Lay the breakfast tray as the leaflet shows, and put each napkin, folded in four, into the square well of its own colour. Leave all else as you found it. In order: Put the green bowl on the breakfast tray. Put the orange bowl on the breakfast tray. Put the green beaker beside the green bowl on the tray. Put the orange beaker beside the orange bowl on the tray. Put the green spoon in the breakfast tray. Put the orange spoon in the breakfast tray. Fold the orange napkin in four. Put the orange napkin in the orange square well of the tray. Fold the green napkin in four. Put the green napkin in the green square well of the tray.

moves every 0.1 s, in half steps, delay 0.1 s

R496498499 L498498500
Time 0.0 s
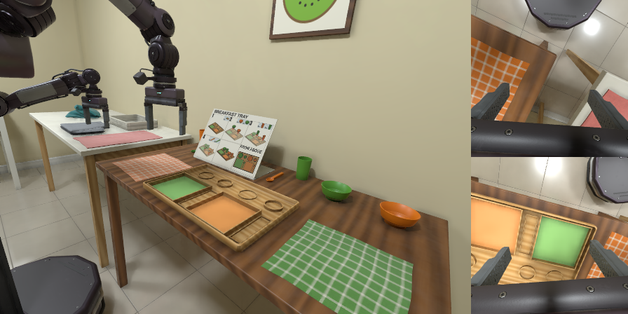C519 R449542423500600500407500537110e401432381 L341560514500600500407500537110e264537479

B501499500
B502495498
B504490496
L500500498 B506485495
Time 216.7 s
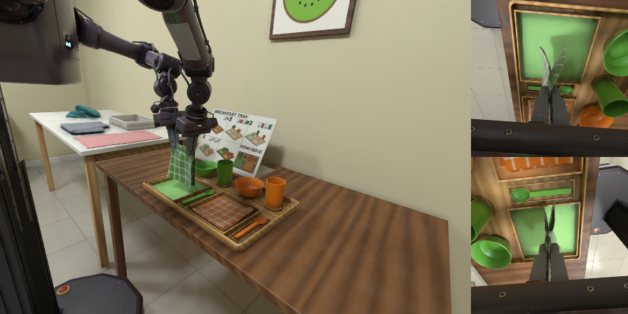C519 R466563436484597518433503426003e468461357 L450562451520597485567498575003e398480523

R505504536508498492500 L501504537510498492500
R508504541511498488500 L505506540511498490500
R510506542513498489500 L508508543511498488500
R512510542513498489500 L510510544514498487500
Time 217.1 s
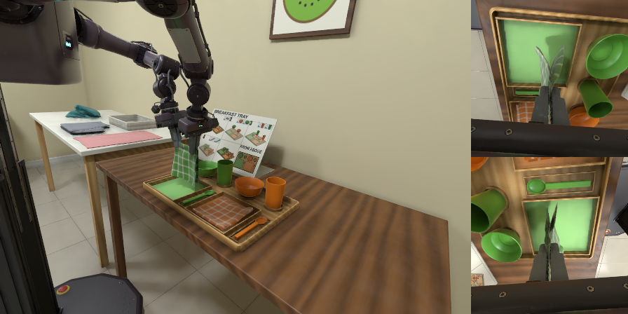C519 R467564445490596525435513425003e468463361 L451564459527596492565488575003e394479526

R515512541514498487500 L512512542515498487500
R518514535514500485500 L516514537515498487500
R518516529514500487500 L517516533513498489500
R517514525513498489500 L514514526511498488500
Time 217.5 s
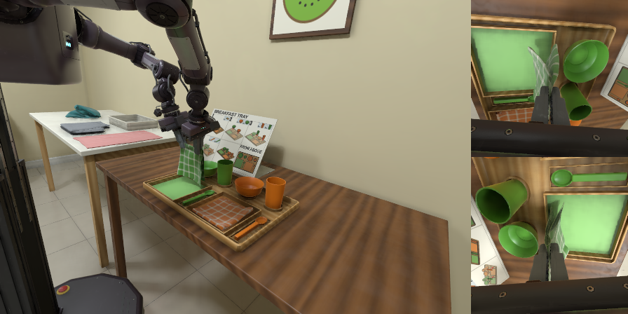C519 R471567454499594535437527427003e468467363 L455567468536593503562474574003e392480527

R512508517510500492500 L510510519510498492500
R507504512506500493500 L505506512507498496500
L503500505503500497500
R500500500 L500498502
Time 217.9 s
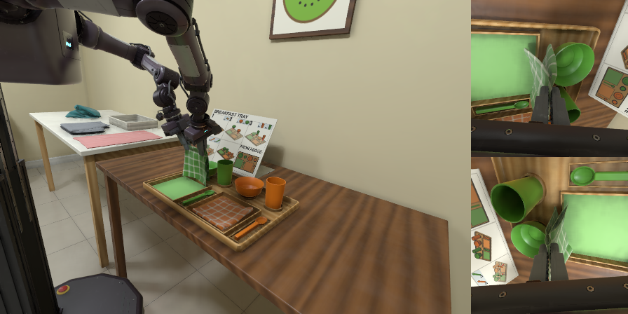C519 R474569458504592540440534428003e467469364 L457569472540591509560467573003e392481527

hold
hold
hold
hold
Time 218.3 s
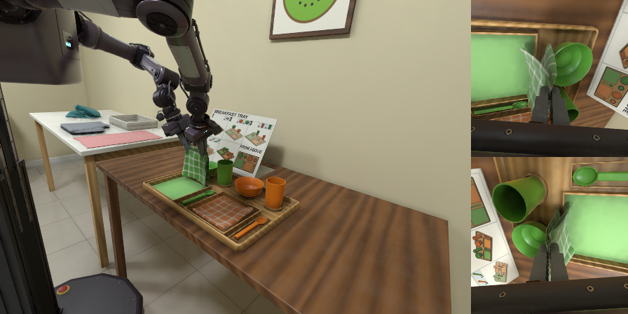C519 R474569458504591540440534428003e467469364 L458569473541591508560466573003e391481528

hold
hold
hold
hold
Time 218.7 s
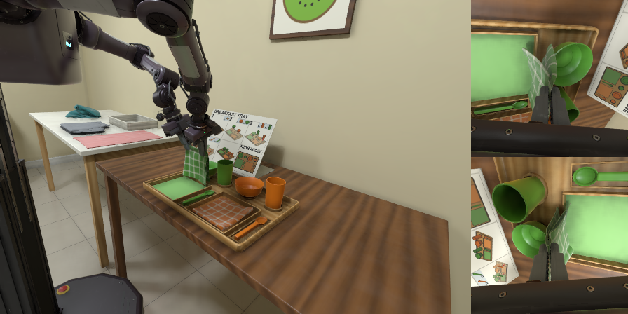C519 R474569458504591540440534428003e467469364 L458569473541591508560466573003e391481528

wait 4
R500502498502500499500 L498502500502500499500
R500506500505500497500e500502502 L500506500505500497500e509498496
R502510500505500495500 L502512500505500495500
R504512501506500493500 L501514502506500493500
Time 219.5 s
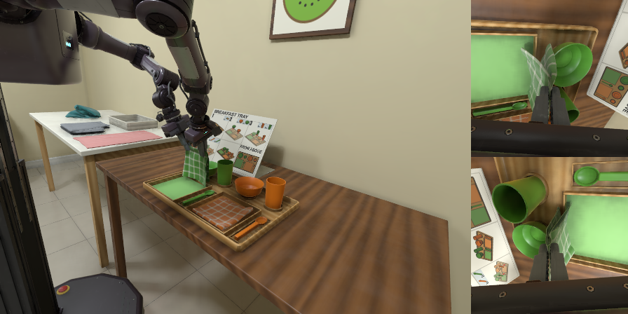C519 R474570458505591542440537429003e467469364 L458570473543590510559464572003e392481527

R499520498508500494500 L498518500508500494500
R495520495510500492500 L495522497510500494500
R491518487508500494500 L490520489508500494500
R488516483505500495500 L488514483505500495500
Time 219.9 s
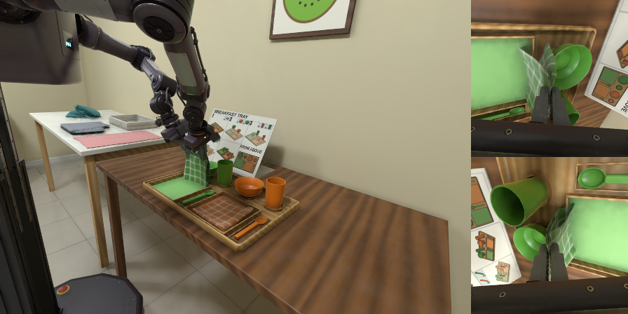C519 R474574458509588547442543431003e467472362 L458574473546587514558458570003e393483526

R486514482505502495500 L484512482505498495500
R483512484 L483512484
R483512484503500497500 L483512484502500499500
R485512484 L485512486502500499500
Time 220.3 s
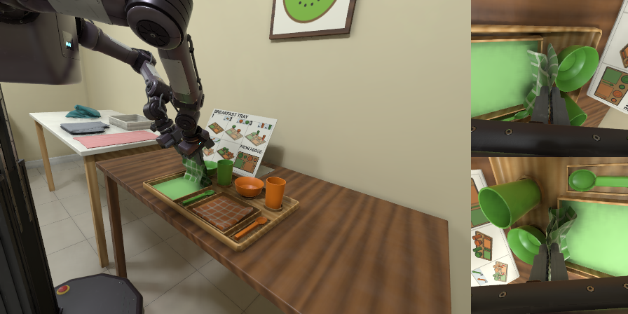C519 R471578455513586550443547433003e467475357 L455578469549585518556453569003e395487523

R485512484 L485512486
R489510487 L489510487500500498500
R492506490502500499500 L492506490
R494504492 L493504494
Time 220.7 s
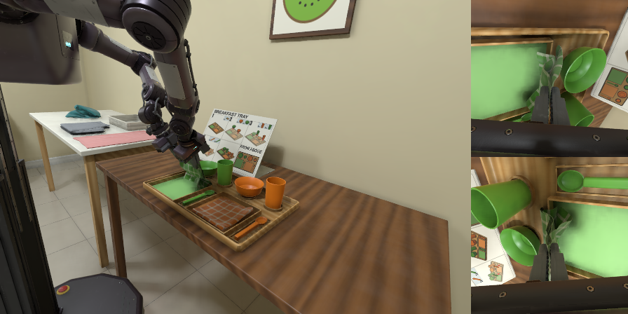C519 R468581452513585550444548433003e467477355 L452581466550584519555452568003e395489522

L495502497
hold
L498498500
hold
hold
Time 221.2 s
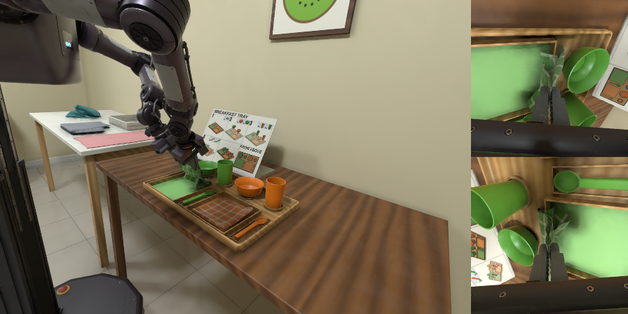C519 R468581451514585551444549433003e466477354 L452581466550584519555452568003e395490522

R497498497 L497498497
R493500494 L495500495502500499500
R492500492 L492500490
R488500489500500498500 L491500487
R487502486 L489500485e510504492
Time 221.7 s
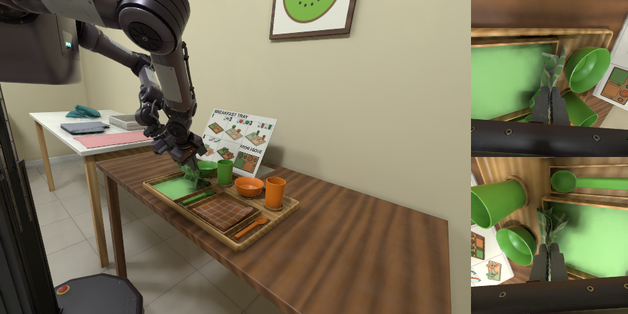C519 R467581450514585551444550433003e466477353 L451581464551584519555451568003e396491521

R487502485502500499500e499498494 L485502484502500499500
R487502485 L485502484
R487504486502500499500 L485504484502500499500
R487506486 L487504486
